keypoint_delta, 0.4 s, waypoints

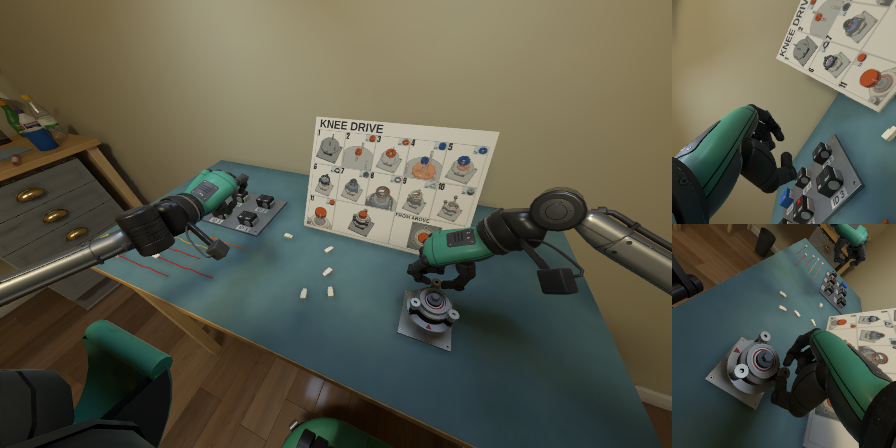R 170 385 239, 1 100 -1, -95 1 31, 9, tips 18 29 107, 18 61 107, 7 45 63, -10 42 56, -22 42 51. L -254 312 449, -8 70 71, -52 58 -63, 9, tips 18 -30 107, 18 -64 108, 6 -44 74, -10 -40 66, -22 -39 59. Base. Head 22 36. Camera 453, -3 67 74, 100 5 0

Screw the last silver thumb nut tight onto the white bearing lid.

R498499500492500523504499483t500504498i501497499m500499511r500499509l501498508 L500500501502498502497504496t501500500i500500500m500500500r500500500l500500500 B500500500
